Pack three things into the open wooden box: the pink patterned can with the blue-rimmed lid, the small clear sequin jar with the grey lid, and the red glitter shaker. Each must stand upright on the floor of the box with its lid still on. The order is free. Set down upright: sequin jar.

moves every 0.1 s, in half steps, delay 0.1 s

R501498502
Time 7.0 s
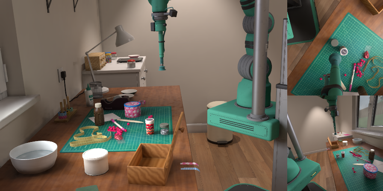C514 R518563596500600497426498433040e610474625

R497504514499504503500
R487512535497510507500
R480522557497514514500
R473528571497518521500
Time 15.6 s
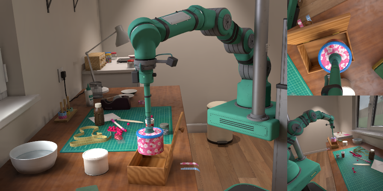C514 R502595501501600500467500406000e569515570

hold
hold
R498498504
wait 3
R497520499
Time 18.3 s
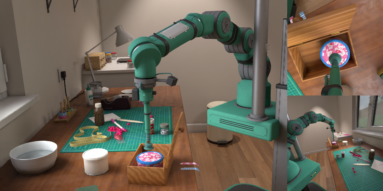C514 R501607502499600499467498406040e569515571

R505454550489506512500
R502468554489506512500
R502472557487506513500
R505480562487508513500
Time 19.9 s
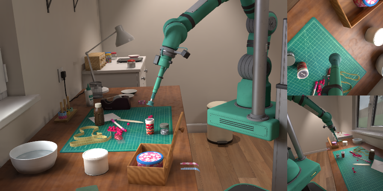C514 R504592570463591481444462426040e610479621

R507514606503522498500
R506520602502522496500
R505522586503520493500
R505526564504514492500
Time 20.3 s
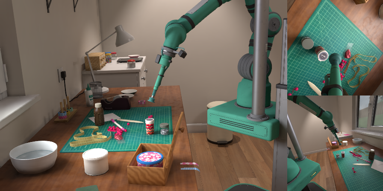C514 R505596593463592488433464436040e615479626

R504520541506510494500
R502508518
hold
hold
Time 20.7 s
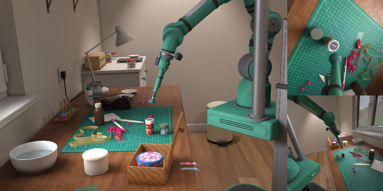C514 R506600602466594492426468440040e613479626

Re483480497
Re483480497
hold
hold
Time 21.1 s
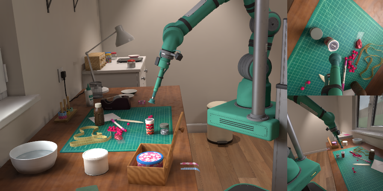C514 R506600602466594493426468440040e612478626

R494514492503500486460
R487530485504500473500
R486540483506500469500
R490538485506500469500
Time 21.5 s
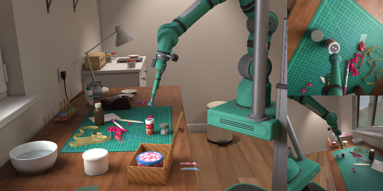C514 R504603600475597495423477440040e604480624

R492538488506500469500
R496538493505500472500
R499532498503500483500
R501524502
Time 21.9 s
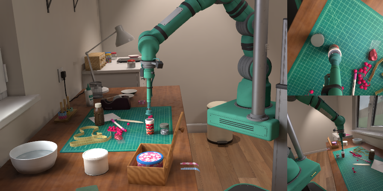C514 R502611598496600499421496439000e584486618

R501516502
R503516501
R503512501
R501508502
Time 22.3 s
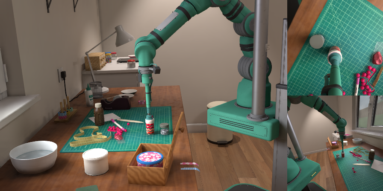C514 R502616598501600500421501439000e580489618

R500506500
hold
Re493488497
hold
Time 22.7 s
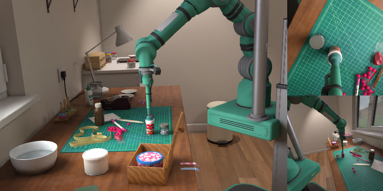C514 R502617598500600500421500439000e580489618

hold
R501486502
R500462500
R499434498499498506500
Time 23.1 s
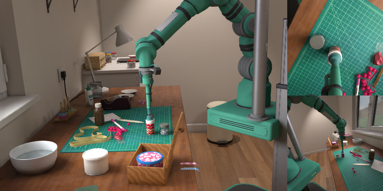C514 R502617598500600500421500439000e580488618

R500416493497498509500
R502406477495494518500
R505408461494490523500
R507422442492486527500
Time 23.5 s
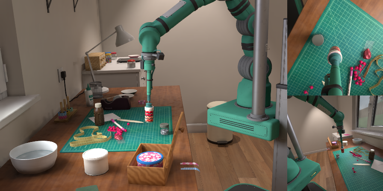C514 R502600595492600498423492437000e592481620

R509440427490484528500
R510460414489480527500
R508476405490478524500
R508488398493478514500
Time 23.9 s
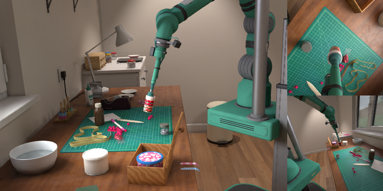C514 R505586579472595489435473429000e608477622

R509494395495478503500
R508500398502478489500
R509504402509480482500
R509508410513482477500
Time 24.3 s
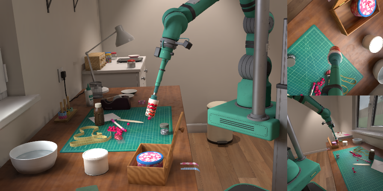C514 R507584557471594483448470420000e606478617

R507508418513484477500
R506512423513486479500
R509518427512488482500
R508522430513488484500
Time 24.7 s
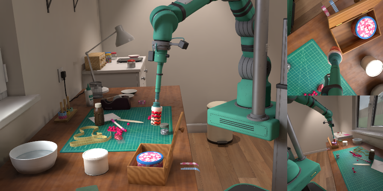C514 R509587538489599492455487412000e591484601

R505524439510490486500
R504528452506492491500
R504518473502494496500
R502506492
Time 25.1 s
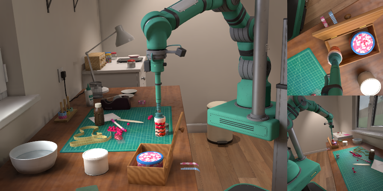C514 R511592524500600500462500408000e580494588

hold
hold
R499498503
hold
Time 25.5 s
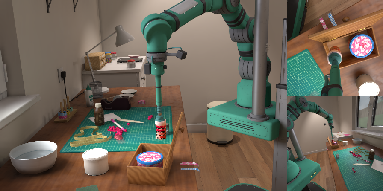C514 R511593523500600500463500407000e580495587

hold
hold
R498514501
R498530501
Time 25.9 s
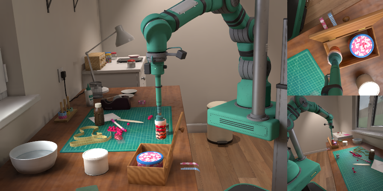C514 R511593523500600500463500407000e580495587

R498546501
R498552501
R498554501
R500552500
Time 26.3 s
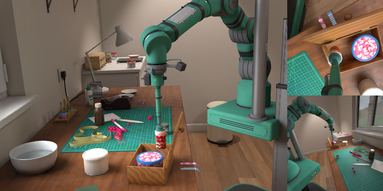C514 R511604523500600500463500407000e578497585

R500546500
R500536500
R499526503
R501520502
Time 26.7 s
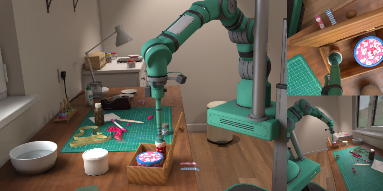C514 R511614523500600500463500407000e576500584

R500514500
R500510500
hold
hold
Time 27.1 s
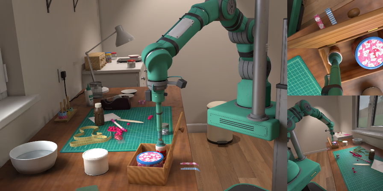C514 R511617523500600500463500407000e576502583

R500500500500500500530
hold
R500496500
R501490502
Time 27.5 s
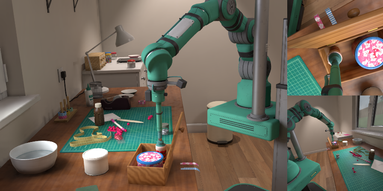C514 R511617523500600500463500407000e576502583

R501468502
R501442504498502501500
R502420518494502506500
R505414533491504511500
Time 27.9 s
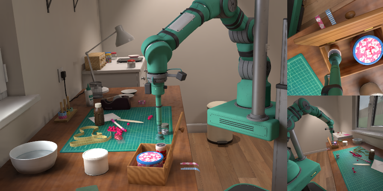C514 R511608523499600499462499408040e577499585

R508432548488506515500
R509456559487508516500
R509468564485508517500
R511476570485508517500
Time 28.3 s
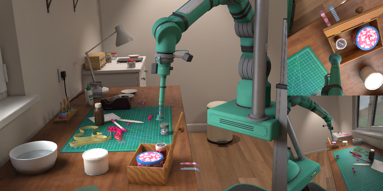C514 R512596533489599491459487410040e590487598

R513484576486510519500
R513488583488512518500
R515492594490516517500
R515498605492518513500
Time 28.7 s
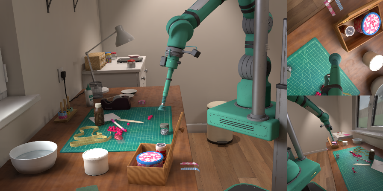C514 R515592552472594480455469417040e605479615

R517502611497520507500
R517506611501520502500
R515512608503522498500
R517520607504522495500
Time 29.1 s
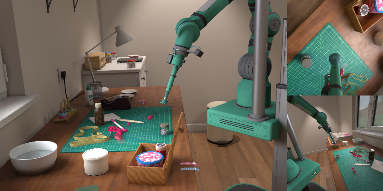C514 R518593573465592481446463424040e620477626

R515530601504522495500
R513538590504522495500
R509542567504516492500
R507538543504510492500
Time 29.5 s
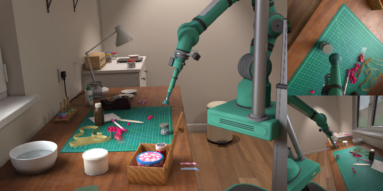C514 R521601596466593488432467435040e625477629

R505520521504506495500
R502504506
hold
hold
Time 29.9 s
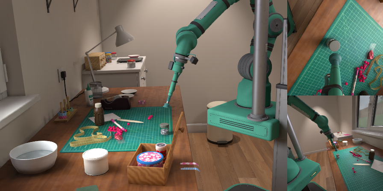C514 R521605600469594491429470437040e622478628

R494512492504500488460
R488528482506500477500
R484540480507500471500
R488540482507500471500
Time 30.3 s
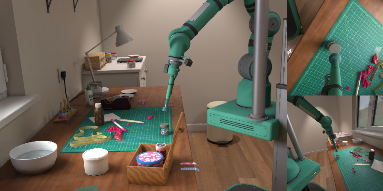C514 R520608598477597493426478436040e613478625

R492540488508500473500
R496536493508500476500
R498530497504500485500
R502526499
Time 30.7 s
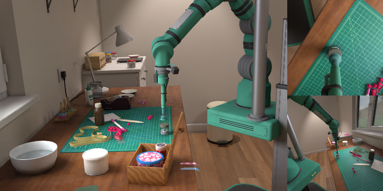C514 R518618595500600500424500435000e593483619

R503518501
R501514502
R501512502
R501508502
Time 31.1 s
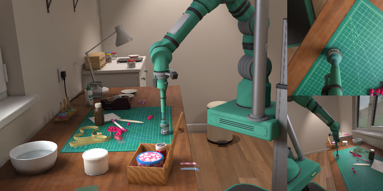C514 R518623595500600501424501435000e589485617

hold
hold
R501486502
R500464500
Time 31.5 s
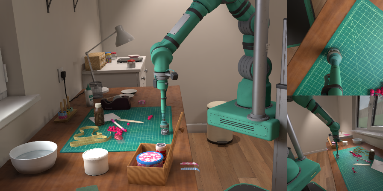C514 R518623595500600500424500435000e589485617

R499438498498500504500
R499422496497498507500
R497408488496496515500
R493404478493494522500
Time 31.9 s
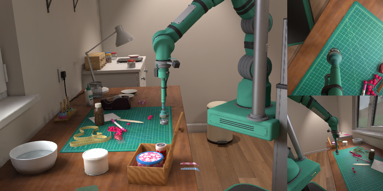C514 R518608594495600499425495435000e597481620

R489410462491490526500
R485420445490488528500
R481438429487484528500
R477454416488482525500
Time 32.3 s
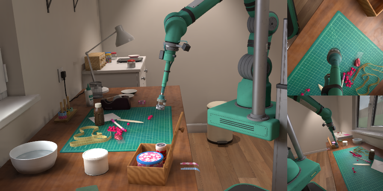C514 R515590584475596491433476430000e614476624

R473474410491482518500
R471486404493482512500
R472496401497482502500
R473500403501482494500
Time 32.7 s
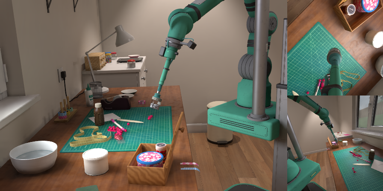C514 R510584563466592482446465423000e614477623

R475504413507486488500
R479506425509488484500
R480508431508490483500
R481512436509490484500
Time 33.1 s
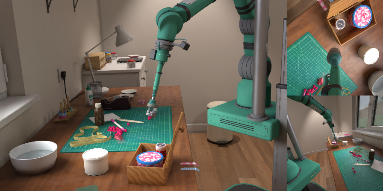C514 R505586545477596485452475416000e599480611

R480516439510490483500
R481518440510492483500
R484524443512494485500
R486530444511494488500
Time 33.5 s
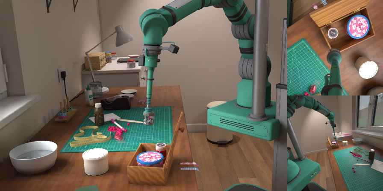C514 R501589531491599493455489411000e583489596

R487534448509494489500
R489536459506494491500
R492532474503496493500
R495516489
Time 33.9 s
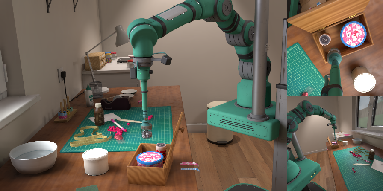C514 R499597521499600500459500409000e572502583

R499502498
Re504524502
Re503526501
hold
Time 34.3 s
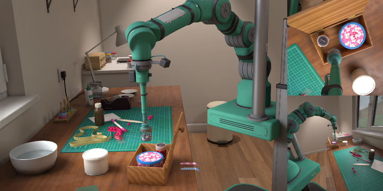C514 R498599520500600500459500409000e570505582

hold
R498514501
R498530501
R500544500
